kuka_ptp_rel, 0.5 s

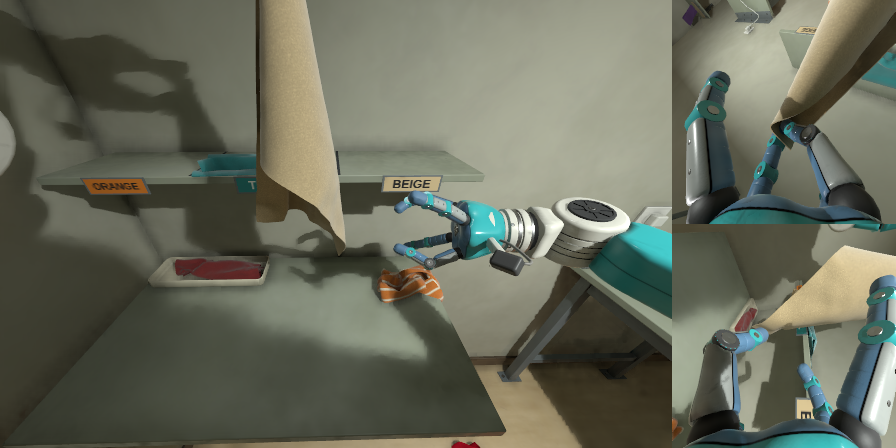R joints 20 28 -27 88 113 -52 -27, 458 -81 1106, 18 98 -12, 80 -8 59, 50, tips 0 -32 123, 96 0 108, 0 31 123, -96 0 108. L joints 58 21 -5 123 54 -100 16, 467 81 1436, 58 -67 -47, -31 36 -88, 0, tips 0 4 125, 75 0 122, 0 -5 127, -75 0 122. Torso joints 678. Base. Head 3 32. Camera 165 5 1294, 85 5 -53, 5 -100 0

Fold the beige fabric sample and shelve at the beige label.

R: PTP_REL {A1 3.14, A2 -9.81, A3 3.33, A4 -20.58, A5 11.30, A6 -13.26, A7 -13.49}
R: GRIP(49.4)
L: PTP_REL {A1 3.46, A2 2.40, A3 -0.57, A4 -1.70, A5 2.54, A6 0.55, A7 2.18}
